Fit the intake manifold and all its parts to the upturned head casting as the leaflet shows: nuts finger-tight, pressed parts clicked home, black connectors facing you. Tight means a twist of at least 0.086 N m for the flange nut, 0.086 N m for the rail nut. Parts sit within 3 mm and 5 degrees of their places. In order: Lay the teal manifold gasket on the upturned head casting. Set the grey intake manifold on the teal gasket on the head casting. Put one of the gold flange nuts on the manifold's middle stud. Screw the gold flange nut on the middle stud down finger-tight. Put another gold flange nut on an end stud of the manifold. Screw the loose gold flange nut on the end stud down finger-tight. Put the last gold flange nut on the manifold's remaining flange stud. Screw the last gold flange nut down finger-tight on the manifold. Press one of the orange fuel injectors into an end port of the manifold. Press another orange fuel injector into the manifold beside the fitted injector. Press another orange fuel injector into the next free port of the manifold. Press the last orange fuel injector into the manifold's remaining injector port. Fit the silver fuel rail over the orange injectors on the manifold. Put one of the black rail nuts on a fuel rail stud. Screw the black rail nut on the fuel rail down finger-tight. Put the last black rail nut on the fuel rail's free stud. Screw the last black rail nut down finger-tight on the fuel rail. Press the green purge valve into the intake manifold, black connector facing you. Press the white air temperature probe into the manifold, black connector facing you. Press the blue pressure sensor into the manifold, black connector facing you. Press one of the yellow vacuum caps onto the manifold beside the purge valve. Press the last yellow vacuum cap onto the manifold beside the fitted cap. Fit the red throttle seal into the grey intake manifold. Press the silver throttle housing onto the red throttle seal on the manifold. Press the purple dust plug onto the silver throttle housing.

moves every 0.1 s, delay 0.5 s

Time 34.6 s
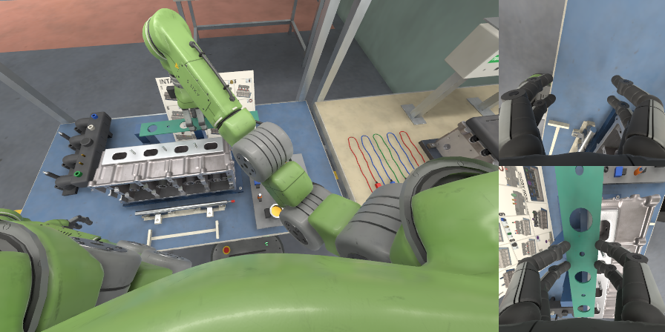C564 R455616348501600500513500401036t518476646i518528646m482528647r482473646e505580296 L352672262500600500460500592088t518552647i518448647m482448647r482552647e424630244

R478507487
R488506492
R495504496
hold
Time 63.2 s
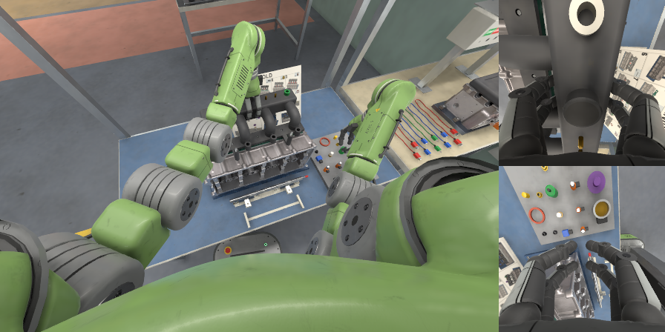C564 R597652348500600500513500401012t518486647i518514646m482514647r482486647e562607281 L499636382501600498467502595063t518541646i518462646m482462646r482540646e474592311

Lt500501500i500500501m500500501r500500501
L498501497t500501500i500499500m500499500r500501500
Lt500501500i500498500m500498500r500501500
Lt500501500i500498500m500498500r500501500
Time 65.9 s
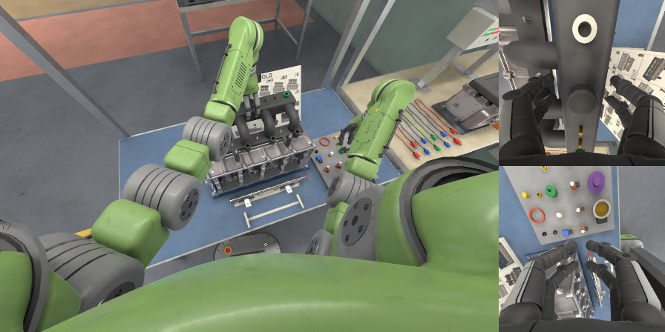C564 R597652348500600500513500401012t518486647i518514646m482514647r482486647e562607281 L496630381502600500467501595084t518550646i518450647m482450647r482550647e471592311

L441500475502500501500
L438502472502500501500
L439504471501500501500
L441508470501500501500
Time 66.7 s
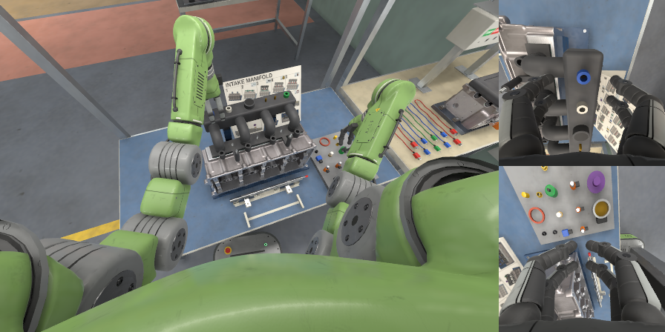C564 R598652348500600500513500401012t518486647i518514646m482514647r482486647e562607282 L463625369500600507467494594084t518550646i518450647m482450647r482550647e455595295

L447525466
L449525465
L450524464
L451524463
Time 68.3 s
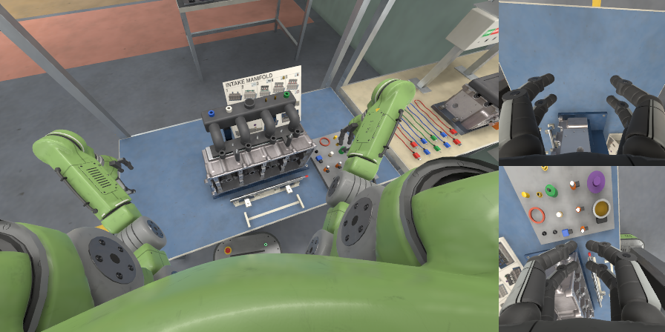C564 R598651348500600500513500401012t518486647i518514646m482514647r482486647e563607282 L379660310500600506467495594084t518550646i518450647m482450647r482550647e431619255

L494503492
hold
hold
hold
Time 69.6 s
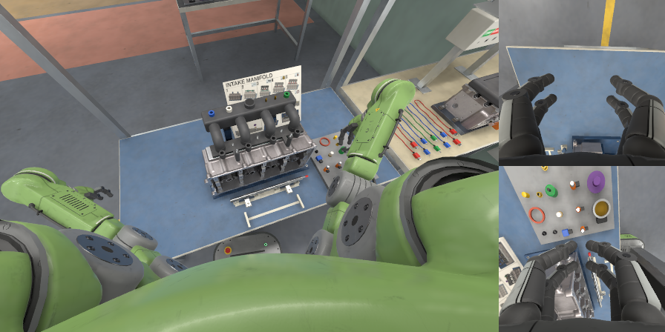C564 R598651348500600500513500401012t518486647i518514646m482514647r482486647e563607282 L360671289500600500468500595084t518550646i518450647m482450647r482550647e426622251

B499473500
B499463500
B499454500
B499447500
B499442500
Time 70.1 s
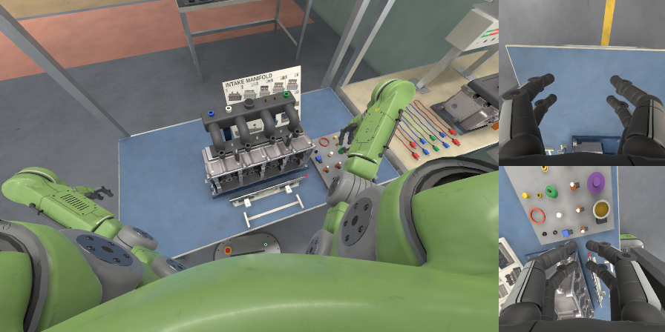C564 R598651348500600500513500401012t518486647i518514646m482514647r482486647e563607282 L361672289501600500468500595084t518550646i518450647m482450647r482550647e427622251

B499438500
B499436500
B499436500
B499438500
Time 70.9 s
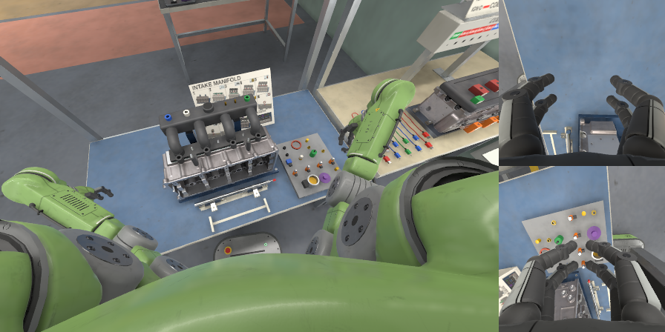C564 R598652348500600500513500401012t518486647i518514646m482514647r482486647e563607282 L360671289500600500468500595084t518550646i518450647m482450647r482550647e426622251

B500471500
B499481500
B500491500
hold
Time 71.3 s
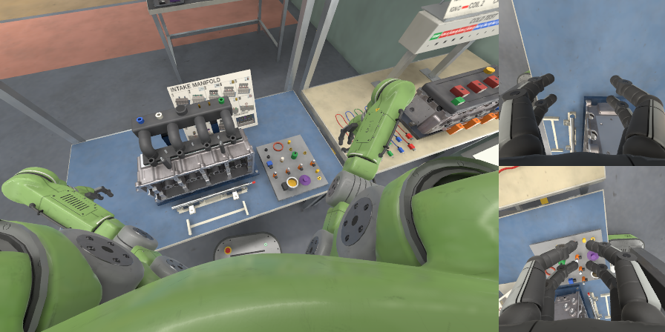C564 R597652348499600500513500401012t518486647i518514646m482514647r482486647e559607282 L360671289500600500468500595084t518550646i518450647m482450647r482550647e422622250

hold
hold
hold
hold
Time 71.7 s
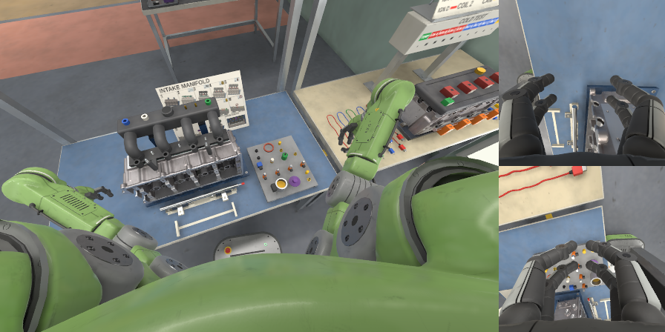C564 R597652348500600500513500401012t518486647i518514646m482514647r482486647e561607282 L359671289500600500468500595084t518550646i518450647m482450647r482550647e424622250

R497507502500504500500
R490514505501508500500
R480525511501514501500
R473536515501520501500
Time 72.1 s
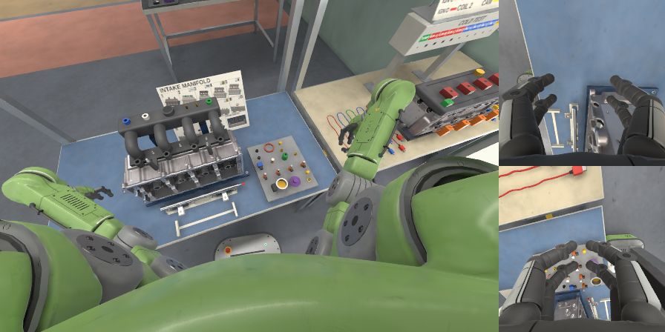C564 R598651348500600500513500401012t518486647i518514646m482514647r482486647e564607282 L361671289501600500468500595084t518550646i518450647m482450647r482550647e427622251

R467544518502525501500
R465547520503527501500
R464549521503527501500
R464549521503527500500
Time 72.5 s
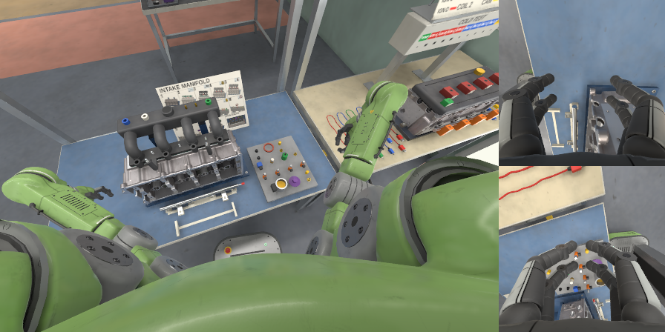C564 R595656350500600501505501400012t518486647i518514646m482514647r482486647e562610282 L360671289500600500468500595084t518550646i518450647m482450647r482550647e426622251

R466547519503526500500
R469542517503524500500
R477531512503518500500
R485520508502511500500
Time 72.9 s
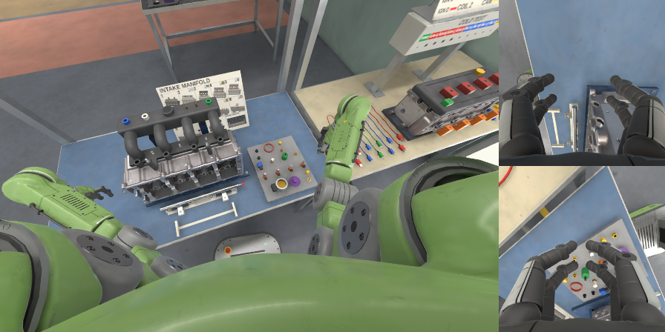C564 R581674358499600502470502405012t518486647i518514646m482514647r482486647e558621284 L360671289500600500468500595084t518550646i518450647m482450647r482550647e426622251

R493510504502505500500
R498504501501502501500
hold
hold
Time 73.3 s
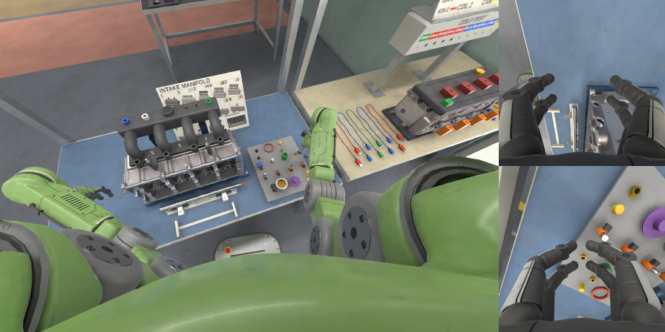C564 R568693366501600505438504421012t518486647i518514646m482514647r482486647e554628287 L360671289500600500468500595084t518550646i518450647m482450647r482550647e426622250

hold
hold
hold
hold
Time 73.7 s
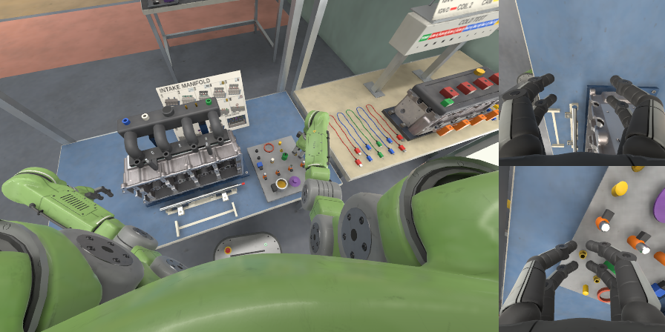C564 R565697368501600506433505426012t518486647i518514646m482514647r482486647e552630288 L360671289500600500468500595084t518550646i518450647m482450647r482550647e426622250

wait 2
R500502499
R499505499
R499509499501500499500
R500511499
R500511499
R500508500
hold
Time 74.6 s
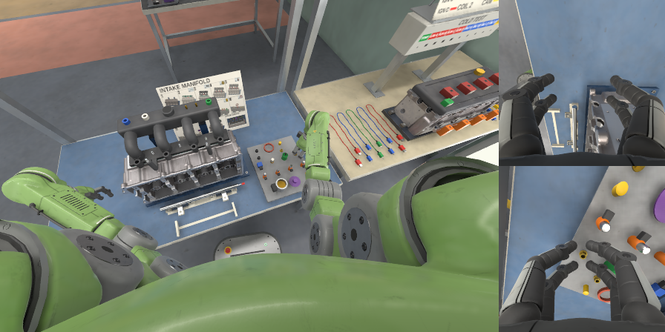C564 R565698368501600506433505426012t518486647i518514646m482514647r482486647e552630288 L360671289500600500468500595084t518550646i518450647m482450647r482550647e426622251

hold
hold
Rt500503500i500498500m500497500r500503500
Rt500506500i500495500m500495500r500505500
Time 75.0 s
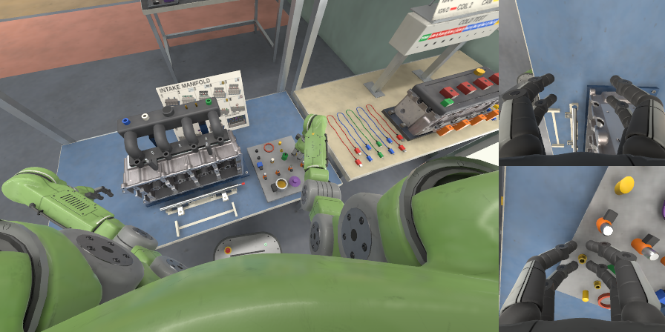C564 R565702368501600507433506426012t518486647i518514646m482514647r482486647e552631288 L360671289500600500468500595084t518550646i518450647m482450647r482550647e426622251

Rm500495500r500505500
Rt500506500i500495500m500495500r500505500
Rt500505500i500495500m500497500r500506500
Ri500495500m500500499
Rt500503499i500496499m500494498r500505498
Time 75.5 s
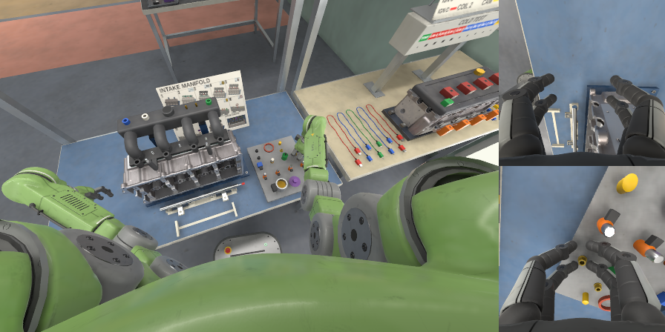C564 R565703368501600507433506426011t518486647i518514646m482514647r482486647e552631288 L360671289500600500468500595084t518550646i518450647m482450647r482550647e426622251

Rt500504498i500495498m500493498r500506497
Ri500495497m500493498
Rt500504498
R501496499
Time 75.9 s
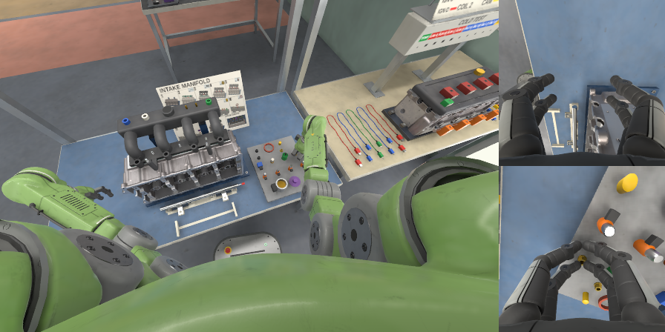C564 R565703368501600507433506426000t518494647i518508647m482509647r482492647e552631288 L360671289500600500468500595084t518550646i518450647m482450647r482550647e426622251

R499488498
R493477498
R483468496t500503498
R470461494i500496498
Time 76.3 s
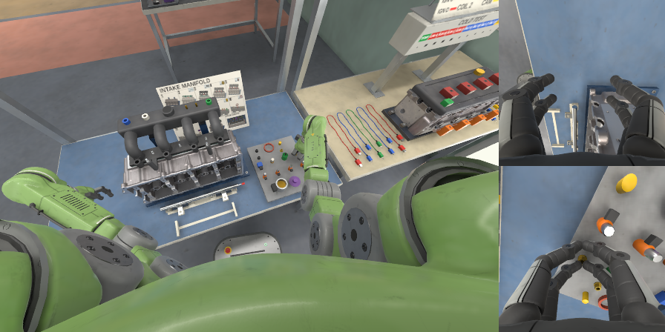C564 R565703368501600507433506426000t518495647i518507647m482508647r482492647e552631288 L360671289500600500468500595084t518550646i518450647m482450647r482550647e426622251

R458458492500500500500
R450459491500500500500
R446459490500500500500
R445459490500500500500
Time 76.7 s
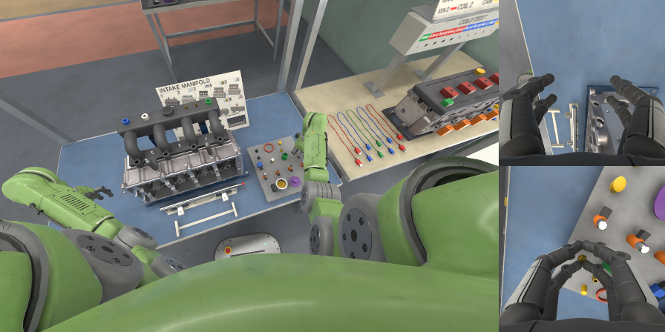C564 R562696367501600507433506426000t518495647i518507646m482508647r482492647e551631287 L360671289500600500468500595084t518550646i518450647m482450647r482550647e426622250

R445459490500501500500t500502498
R445459490500501500500t500502498
R445459490500500500500t500502499
R445459490
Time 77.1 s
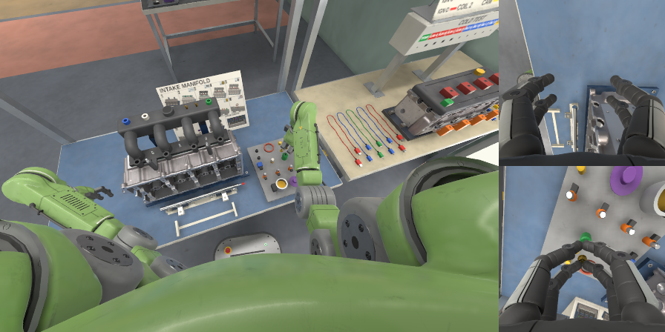C564 R542677364502600508433508426000t518495646i518508646m482508647r482492647e545628283 L360671289500600500468500595084t518550646i518450647m482450647r482550647e426622251

R445459490500500500500
R445459490501500500500t500503499
R445458490
R446459489
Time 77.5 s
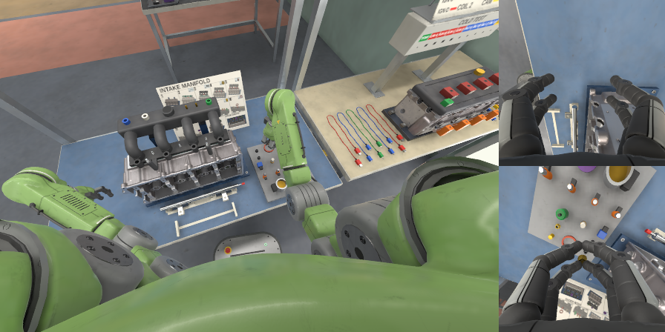C564 R522662360503600509432509427000t518494646i518507646m482508647r482492647e540624283 L360671289500600500468500595084t518550646i518450647m482450647r482550647e426622251

R446460489500500500500
R444466489501500500500
R441473488
R438482488501500500500
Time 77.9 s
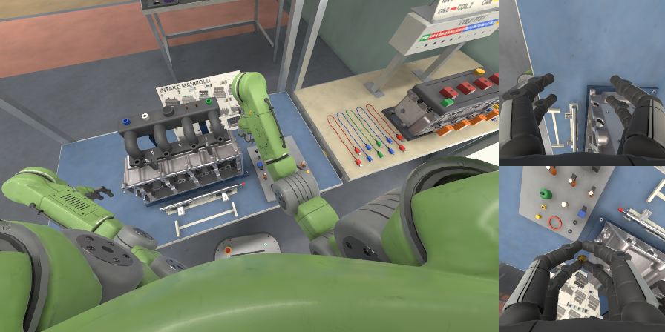C564 R499646356504599511432511427000t518494646i518507646m482508647r482492647e530615286 L361671289500600500468500595084t518550646i518450647m482450647r482550647e426622251

R437490488
R437500488501500501500
R441509488502500501500
R450521489
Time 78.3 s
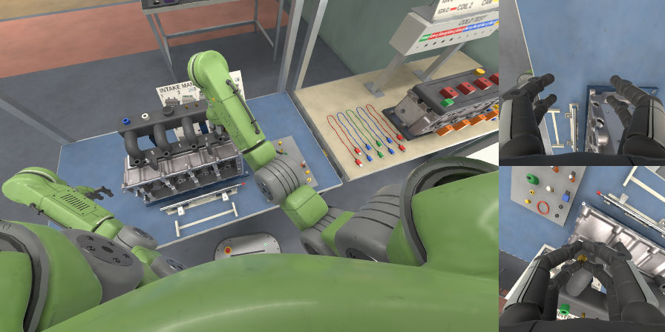C564 R475630352505599511432512427000t518494646i518507646m482508647r482492647e518601290 L361671289500600500468500595084t518550646i518450647m482450647r482550647e426622251

R462529492
R476527495
R488519497501500502500i500497499
R497511499
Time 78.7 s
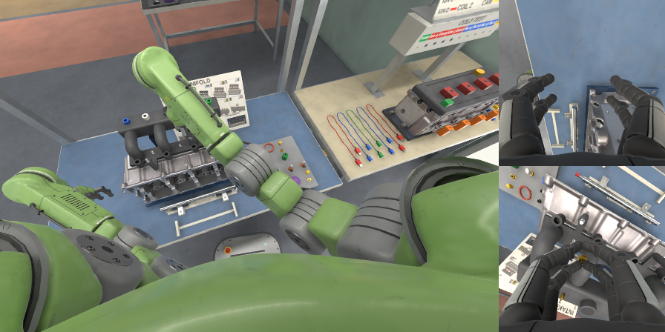C564 R448628347506599512432513428000t518494646i518507646m482508647r482492647e501595293 L361671289500600500468500595084t518550646i518450647m482450647r482550647e427622251

hold
R502501499
Rt500502499
Re503478498
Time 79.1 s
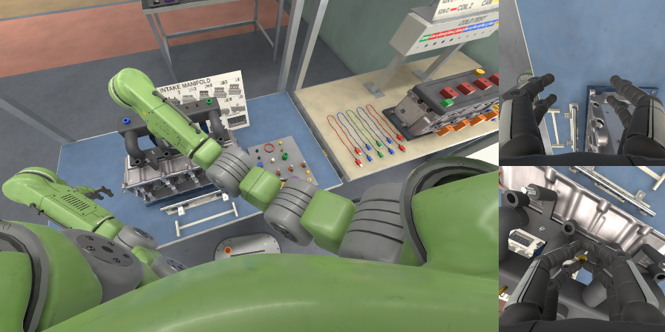C564 R433638344507599513432514428000t518494646i518507646m482508647r482492647e490599293 L361671289500600500468500595084t518550646i518450647m482450647r482550647e427622250

hold
hold
hold
hold
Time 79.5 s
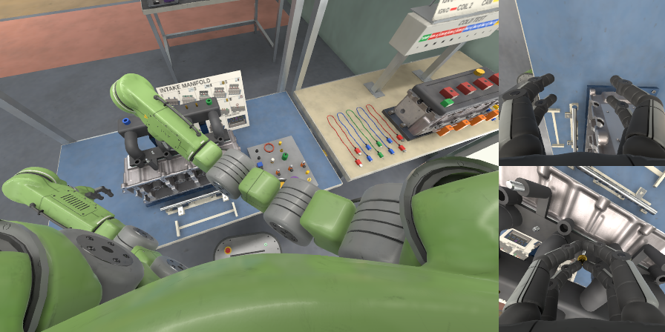C564 R432640344505599513432513428000t518494646i518507646m482508647r482492647e489601293 L361671289500600500468500595084t518550646i518450647m482450647r482550647e427622250

R503499499
hold
R502499499
hold
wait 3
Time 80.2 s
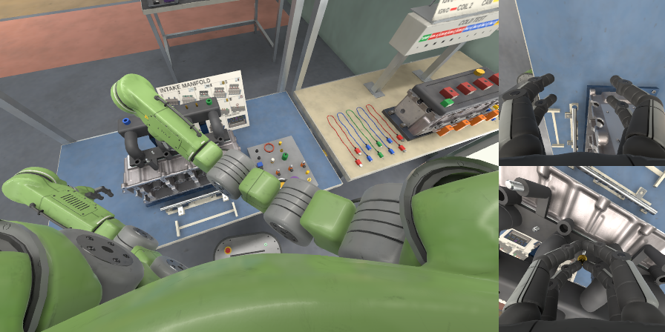C564 R433640344505599513432513428000t518494646i518507646m482508647r482492647e490601293 L361671289500600500468500595084t518550646i518450647m482450647r482550647e427622250

hold
Rt500503499
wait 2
R501499499
R500500499
R500503499
R500505499
R501507499
R501508499
R502507499
R501504499501500500500
hold
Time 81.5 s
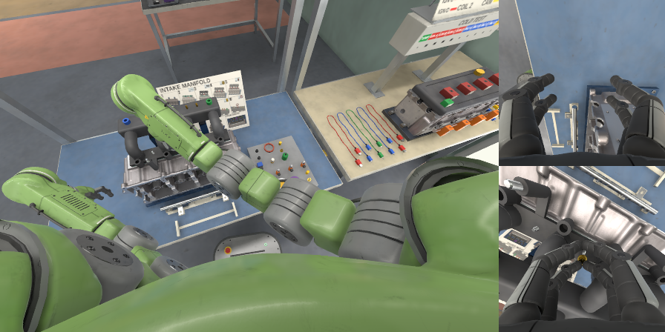C564 R432641344506599513432514428000t518495646i518507646m482508647r482492647e490601293 L361671289500600500468500595084t518550646i518450647m482450647r482550647e427622250

hold
hold
Rt500502499r500505498
Rt500499499i500500499m500497498r500503498
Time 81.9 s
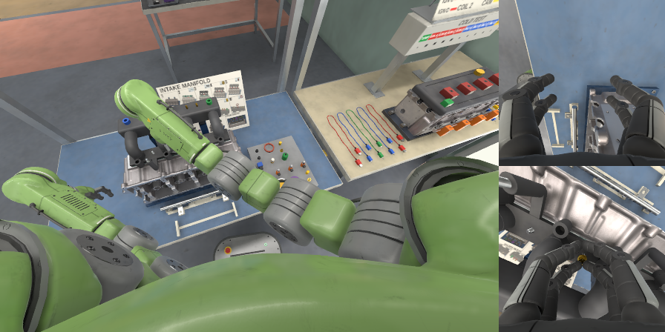C564 R432644344505599513432513428000t518495646i518507646m482508647r482492647e490603293 L361671289500600500468500595084t518550646i518450647m482450647r482550647e427622250

Rt500495500i500503500m500500499r500499499
Rt500495501i500504501m500502500r500498500
Ri500503501r500498500
Rt500499500
Rm500502500
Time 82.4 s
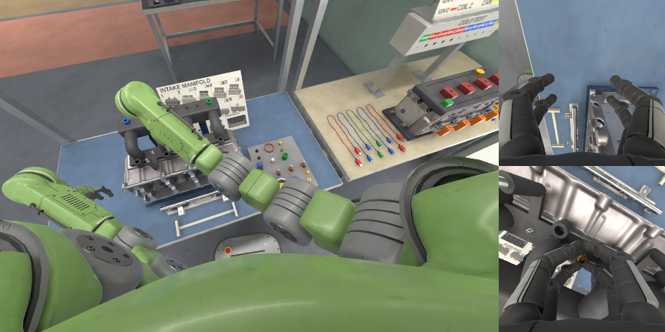C564 R432645344506599514432514428000t518494646i518507646m482508647r482492647e490603292 L361671289500600500468500595084t518550646i518450647m482450647r482550647e427622250

Rm500502500
Rt500501500i500499500m500502500
hold
hold
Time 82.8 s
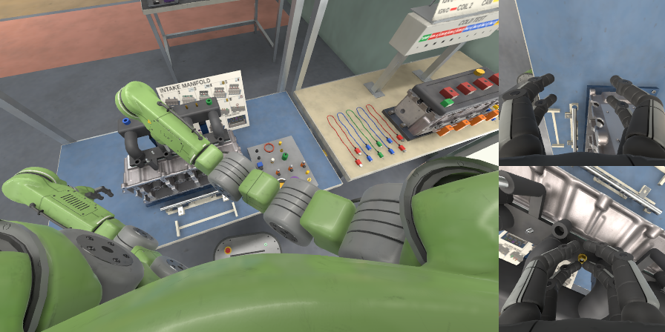C564 R432645344506599514432514428006t518489647i518511647m482509646r482491647e490603292 L361671289500600500468500595084t518550646i518450647m482450647r482550647e427622250

R501494499m500502501
R501488499
R501478499
R502471500500498500500t500502500i500497500m500497500r500503500
R501470501499492500500t500504500i500495500m500494500r500505500
R500474502498486500500t500504501i500495500r500505500
R499481504497477500500t500501500i500498499m500497499r500503499
R498489506497470500500t500505497i500491496m500491496r500509496
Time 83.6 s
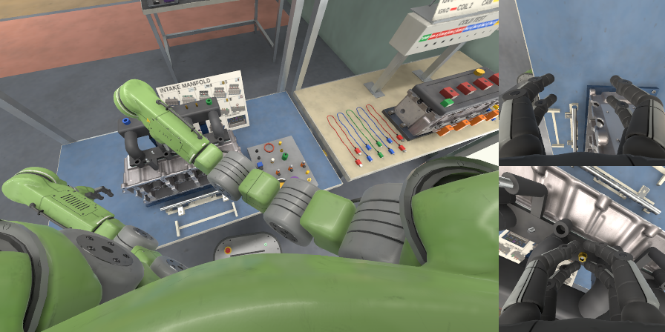C564 R432643344506599514432514428004t518490646i518510647m482511647r482490647e490602293 L361671289501600500468500595084t518550646i518450647m482450647r482550647e427622250

R498495507497466499500t500510496i500486494m500486494r500514494
R498497507496465499500t500508497i500489495m500489495r500511495
R498501506496465499500t500504499i500494498m500494498r500506498
R497505506497466499500r500505498
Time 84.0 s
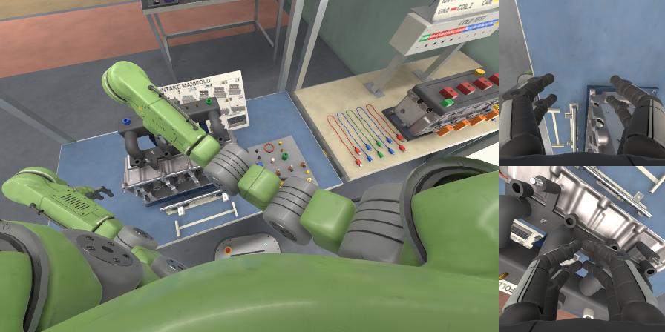C564 R432632345504599513440513421000t518493647i518507647m482508647r482493647e489595294 L361671289500600500468500595084t518550646i518450647m482450647r482550647e427622251

R498516505498471499500t500503498i500494497m500495497
R499525503499477499500i500494497
R500533501499486500500
R500535500500493500500i500495498
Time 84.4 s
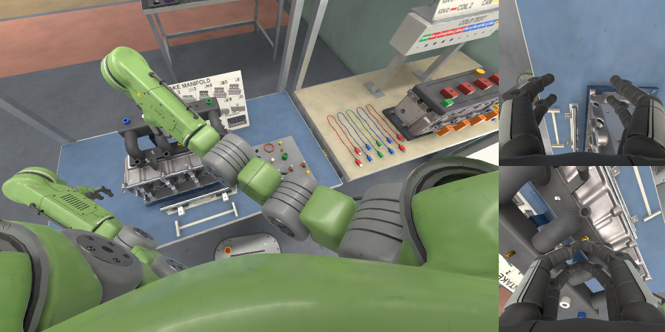C564 R430629348500600509483509402000t518494647i518506647m482506647r482495647e489590297 L361671289500600500468500595084t518550646i518450647m482450647r482550647e427622250

R501527500500497500500
R501516499500499502500r500505498
R497507500500500506500t500503499m500495498
R493502499499500509500r500504498
